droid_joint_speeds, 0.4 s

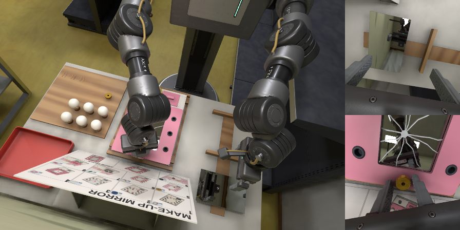R joints 96 2 -120 40 -74 26 -70, 677 -165 46, 0 0 -100, -36 93 0, 36. L joints 104 -9 -146 28 -70 57 -144, 698 147 146, 0 -1 -100, -100 9 0, 110. Torso joints 660. Base. Camera 899 -81 767, -48 0 -88, -18 98 10

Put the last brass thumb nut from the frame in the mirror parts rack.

[0.05, 0.00, -0.06, 0.05, 0.02, 0.05, 2.10, 0.67, 0.03, -0.01, -0.03, 0.01, 0.00, 0.04, 0.00, 0.00, -0.015, 0.000, 0.000, 0.000]
